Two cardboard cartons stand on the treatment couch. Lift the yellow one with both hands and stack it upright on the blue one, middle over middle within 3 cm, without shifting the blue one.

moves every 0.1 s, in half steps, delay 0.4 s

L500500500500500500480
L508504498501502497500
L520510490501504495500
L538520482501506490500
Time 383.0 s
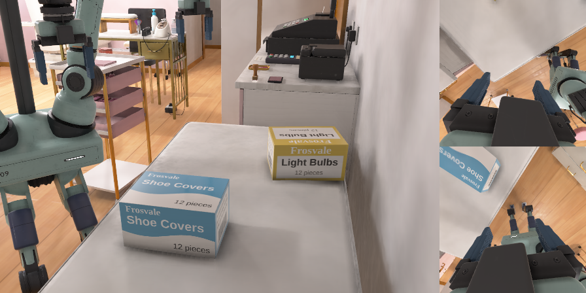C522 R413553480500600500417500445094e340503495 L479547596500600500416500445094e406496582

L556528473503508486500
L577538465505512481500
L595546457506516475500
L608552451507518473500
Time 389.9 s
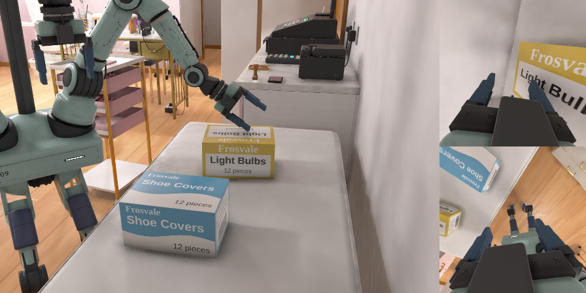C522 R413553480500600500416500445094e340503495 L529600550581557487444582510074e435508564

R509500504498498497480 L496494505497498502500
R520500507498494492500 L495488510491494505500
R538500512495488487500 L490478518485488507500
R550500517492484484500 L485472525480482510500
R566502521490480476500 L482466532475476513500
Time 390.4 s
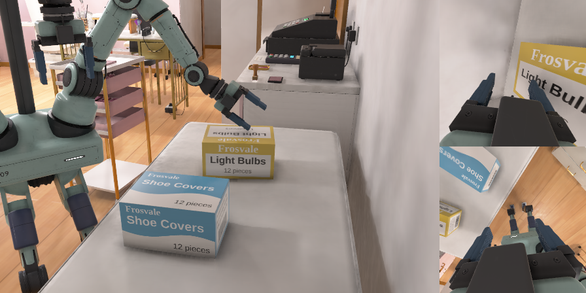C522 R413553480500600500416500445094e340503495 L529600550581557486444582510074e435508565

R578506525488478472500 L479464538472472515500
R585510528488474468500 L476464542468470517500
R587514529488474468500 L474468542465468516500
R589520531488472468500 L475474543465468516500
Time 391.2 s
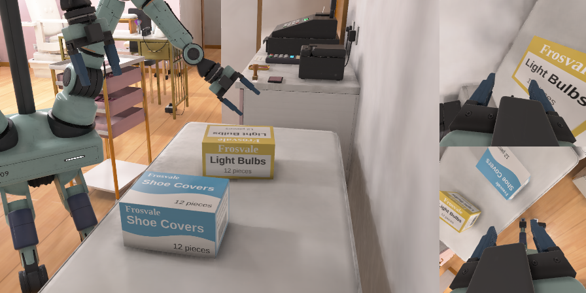C522 R433554487525597493431513428074e343503496 L523590560576564489436572473074e426502578

R587546532487472466500 L475500540468470517500
R587552532488472468500 L474506542466470518500
R587556532488474468500 L475512543466468518500
R587562532488474468500 L474518542466468518500
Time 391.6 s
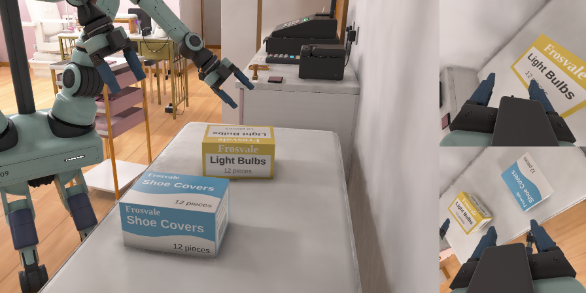C522 R447560492544589491446518418074e346504497 L519588567571569490437558449074e420500582

R587566532487474466500 L474522542466468518500
R586574535487474466500 L474528542466468518500e503502501
R586578535487474466500 L475532540465468516500e509504499
R586584535488474468500 L476538542467468515500
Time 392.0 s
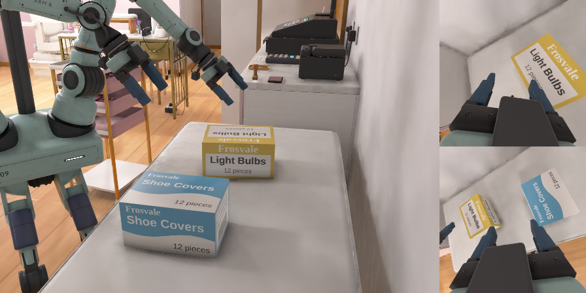C522 R462568498561579494464521409074e352507497 L515589574566574488443540428074e417499583

R585588533488472468500 L475542540467470515500
R583594534488472468500 L475550540468470517500
R582596532486474469500 L475554540468470517500
R574590530487478471500 L478552537470472516500
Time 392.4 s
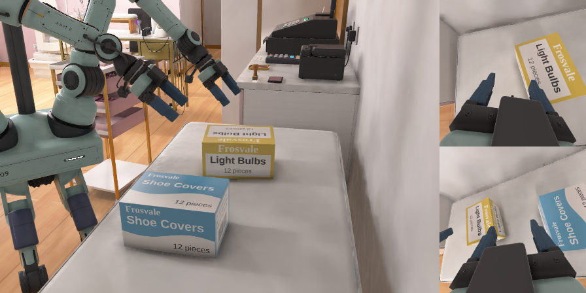C522 R476580504575566498481519404074e361512500 L510593580562577485455519413074e417499583

R565580526489480474500 L480546533475476513500
R549564520492484479500 L484536524480482510500
R535548512495488484500 L490528518486486508500
R521528504497494490500 L495518510491492505500
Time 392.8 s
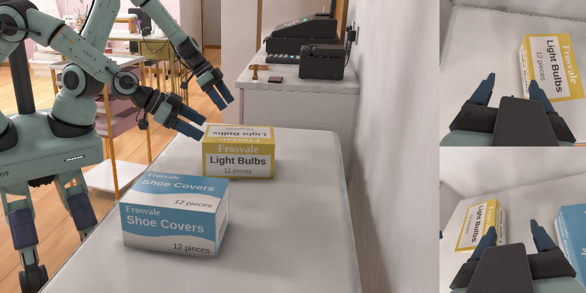C522 R488594509584554506498515401074e376522509 L506600586558579481468501405074e422501582

R510514501
L498502501
hold
hold
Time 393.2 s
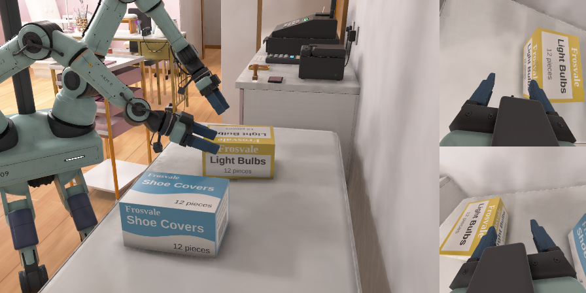C522 R498606513590542513510509401074e386535515 L503607591555580478482486403074e428504580

hold
R508512502 L507512496
R518524503 L515524491
R531544505 L528544485
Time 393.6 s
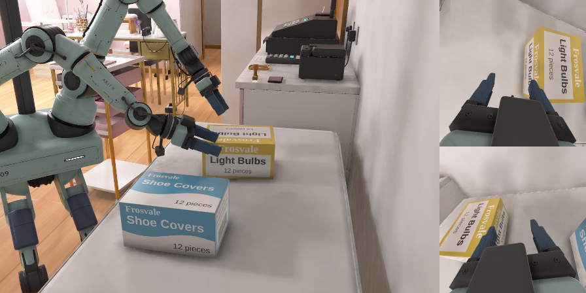C522 R499607513590541513511508401074e388537515 L503608592555581477482484403074e429504580

R542558508 L537558480500498500500
R547568509 L543568479
R548568511e532590506 L543568479
R541558510 L538558482
R532544511 L530546484
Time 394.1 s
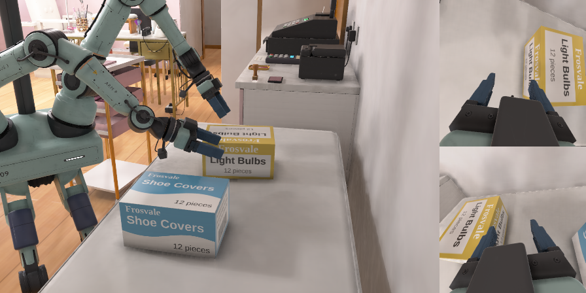C522 R501610514590541513511508401074e389541515 L505611590555581477482484403074e433506578

R519526516 L517526482
R509512523 L506512475
R505504527 L500502469
R503502528 L499500471
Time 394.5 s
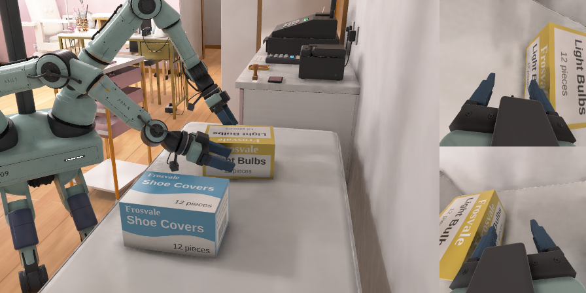C522 R508620515590541513511508401074e395555516 L512621587555581478483484403074e445515572

R503500524 L499500475
R502498522 L499498479
R502486520 L498488478
R501468513 L499470475
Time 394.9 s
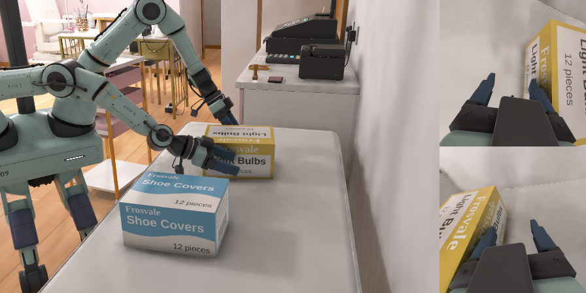C522 R512625519590541513511508401074e396560518 L515626583555580478483484403074e447518570

R497446502 L496448465
R492426486 L492432451
R480414463 L483420426496506500500
R470408443502498499500 L474414406
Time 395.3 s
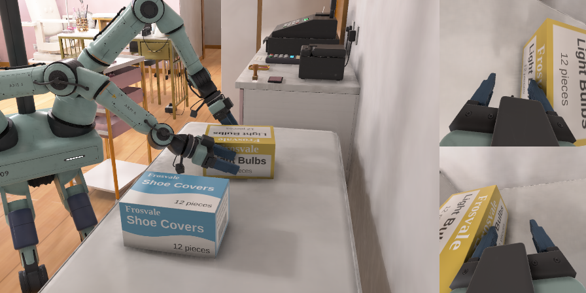C522 R512625520590541512510508401071e396559519 L514625582555581479484486402072e446516570

R462414432502500499500e459420448 L467418394
R456424431e457428449 L461426393497506499500
R455436433503500501500 L460438395497508499500
R456444435 L462444397
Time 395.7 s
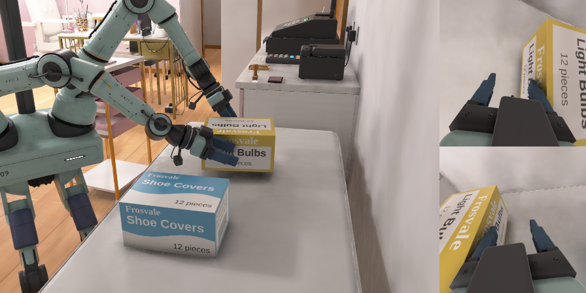C522 R511615516590541512509507401071e394551516 L513616577555581479484486402071e438509573

R455450436503500501500 L463448399496508498500
R454456435502500499500 L460452398
R450458432502500499500 L458454395497508499500
R448460426502500499500e455464457 L455458390e455484460
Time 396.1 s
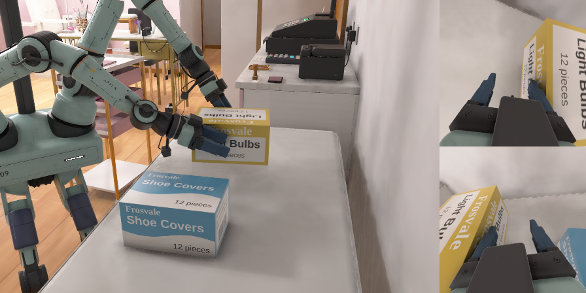C522 R504602501591541510507507401071e387539506 L508603563554581478483485403071e424502579

R446462418503502501500 L449462381500508500500e456486454
R442464411 L447466373500508500500e456488447
R439466406502502499500 L445468370497508499500e456490438
R439470402502502499500 L446472364497508499500
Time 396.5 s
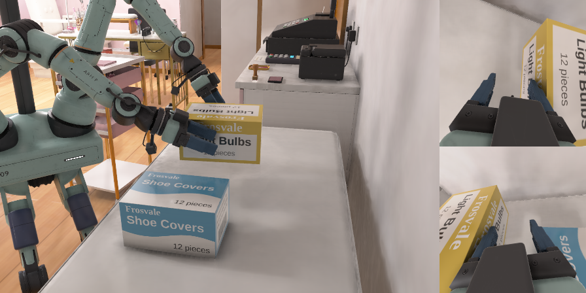C522 R496595487591541507505507400071e380532498 L502596548554581476480485403071e417498577

R441478398502502499500 L444478361497508499500
R443484397 L446486360497508499500
R444492396503500501500 L447494357497508499500
R448498398503500501500 L450500362497508499500
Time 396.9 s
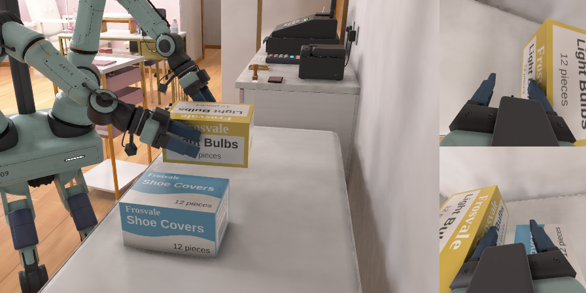C522 R486589469591541505502507400071e372527490 L494590530553581475477485404071e409496569

R458508411 L457508374
R468516428502498499500 L464514393497506499500
R480520451 L474518418
R491516473 L482516439
